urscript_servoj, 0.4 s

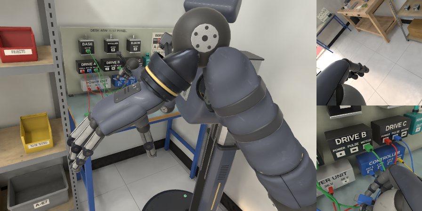R joints 3 13 33 129 -22 -96 85, 390 -554 182, 59 -25 -77, -39 -92 0, 5, tips 16 32 124, 16 60 126, 7 45 64, -10 43 57, -22 41 52. L joints 5 82 43 112 88 -102 17, 390 470 431, 0 0 -100, -100 0 0, 96, tips 15 12 123, 21 -106 124, 4 -106 125, -13 -107 122, -28 -104 102. Torso joints 745. Base. Camera 389 745 666, -19 -87 -46, -98 17 9
servoj([0.0439, 0.2330, 0.5792, 2.2480, -0.3875, -1.6718, 1.4809]) # right
rq_move(241) # right
set_thumb([0.016, 0.032, 0.124]) # right
set_index([0.016, 0.060, 0.126]) # right
set_middle([0.007, 0.045, 0.064]) # right
set_ring([-0.010, 0.043, 0.057]) # right
set_little([-0.022, 0.041, 0.052]) # right
servoj([0.0947, 1.4375, 0.7430, 1.9492, 1.5341, -1.7832, 0.2962]) # left
rq_move(0) # left
set_thumb([0.015, 0.012, 0.123]) # left
set_index([0.021, -0.106, 0.124]) # left
set_middle([0.004, -0.106, 0.125]) # left
set_ring([-0.013, -0.107, 0.122]) # left
set_little([-0.028, -0.104, 0.102]) # left
set_torso([0.745])
set_base([0.000, 0.000, 0.0000])

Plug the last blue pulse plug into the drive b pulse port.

servoj([0.2494, 0.2423, 0.5351, 2.1091, -0.6860, -1.8176, 1.5566]) # right
rq_move(255) # right
set_thumb([0.017, 0.038, 0.123]) # right
set_index([0.017, 0.054, 0.124]) # right
set_middle([0.007, 0.045, 0.065]) # right
set_ring([-0.010, 0.043, 0.058]) # right
set_little([-0.021, 0.041, 0.052]) # right
servoj([0.0940, 1.4385, 0.7420, 1.9464, 1.5345, -1.7820, 0.2944]) # left
set_base([0.000, 0.000, 0.0004])
